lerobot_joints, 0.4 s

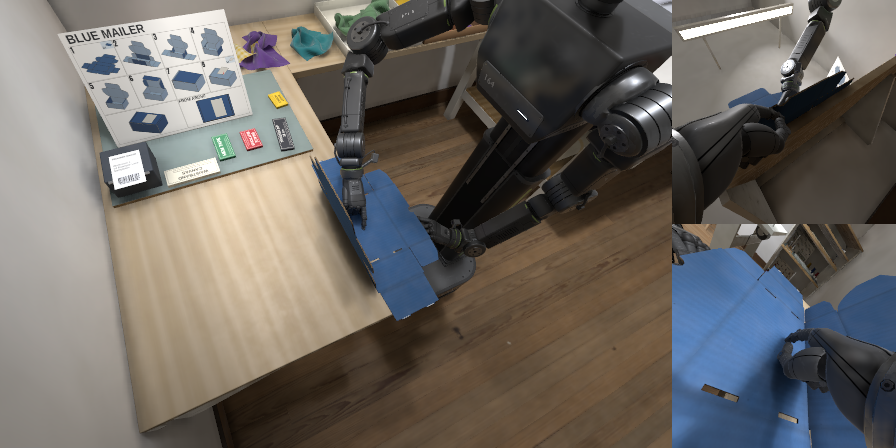R joints 49 37 -90 92 72 -27 -31, 427 -39 781, 7 8 -99, 20 98 9, 0, tips 27 65 80, 24 97 100, 4 34 53, -9 32 50, -19 31 46. L joints -28 -2 -5 64 149 -65 -165, 260 53 718, 75 -47 -47, -40 25 -88, 0, tips 28 -66 79, 24 -92 102, 5 -34 54, -8 -32 49, -19 -31 46. Torso joints 791. Base. Camera 752 354 1597, -28 -41 -87, -90 42 9
{"right_j1.pos": 48.5, "right_j2.pos": 36.9, "right_j3.pos": -90.4, "right_j4.pos": 91.9, "right_j5.pos": 72.5, "right_j6.pos": -26.8, "right_j7.pos": -30.5, "right_grip.pos": 0, "right_thumb_x.pos": 27.3, "right_thumb_y.pos": 65.0, "right_thumb_z.pos": 79.6, "right_index_x.pos": 24.1, "right_index_y.pos": 97.2, "right_index_z.pos": 99.6, "right_middle_x.pos": 4.4, "right_middle_y.pos": 33.6, "right_middle_z.pos": 53.5, "right_ring_x.pos": -8.6, "right_ring_y.pos": 31.7, "right_ring_z.pos": 49.6, "right_little_x.pos": -18.7, "right_little_y.pos": 31.4, "right_little_z.pos": 45.7, "left_j1.pos": -28.3, "left_j2.pos": -1.5, "left_j3.pos": -5.4, "left_j4.pos": 64.4, "left_j5.pos": 148.6, "left_j6.pos": -65.4, "left_j7.pos": -165.0, "left_grip.pos": 0, "left_thumb_x.pos": 27.8, "left_thumb_y.pos": -65.7, "left_thumb_z.pos": 79.4, "left_index_x.pos": 23.8, "left_index_y.pos": -92.2, "left_index_z.pos": 102.4, "left_middle_x.pos": 4.9, "left_middle_y.pos": -33.7, "left_middle_z.pos": 53.7, "left_ring_x.pos": -8.0, "left_ring_y.pos": -31.7, "left_ring_z.pos": 49.3, "left_little_x.pos": -18.5, "left_little_y.pos": -31.2, "left_little_z.pos": 45.7, "t1.pos": 790.7, "forward.pos": 0.0, "left.pos": 0.0, "turn_left.pos": 0.0}

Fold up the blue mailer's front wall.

{"right_j1.pos": 48.5, "right_j2.pos": 35.8, "right_j3.pos": -90.9, "right_j4.pos": 91.0, "right_j5.pos": 69.7, "right_j6.pos": -28.4, "right_j7.pos": -28.2, "right_grip.pos": 0, "right_thumb_x.pos": 27.3, "right_thumb_y.pos": 65.0, "right_thumb_z.pos": 79.5, "right_index_x.pos": 25.2, "right_index_y.pos": 85.7, "right_index_z.pos": 104.5, "right_middle_x.pos": 4.3, "right_middle_y.pos": 34.2, "right_middle_z.pos": 53.6, "right_ring_x.pos": -8.8, "right_ring_y.pos": 30.9, "right_ring_z.pos": 50.3, "right_little_x.pos": -18.3, "right_little_y.pos": 31.3, "right_little_z.pos": 46.4, "left_j1.pos": -28.2, "left_j2.pos": -1.3, "left_j3.pos": -5.3, "left_j4.pos": 64.7, "left_j5.pos": 148.5, "left_j6.pos": -65.2, "left_j7.pos": -164.6, "left_grip.pos": 0, "left_thumb_x.pos": 27.4, "left_thumb_y.pos": -65.4, "left_thumb_z.pos": 79.3, "left_index_x.pos": 23.7, "left_index_y.pos": -92.2, "left_index_z.pos": 102.4, "left_middle_x.pos": 4.9, "left_middle_y.pos": -33.7, "left_middle_z.pos": 53.6, "left_ring_x.pos": -8.0, "left_ring_y.pos": -31.7, "left_ring_z.pos": 49.2, "left_little_x.pos": -18.1, "left_little_y.pos": -31.3, "left_little_z.pos": 46.5, "t1.pos": 790.1, "forward.pos": 0.1, "left.pos": 0.1, "turn_left.pos": 0.0}
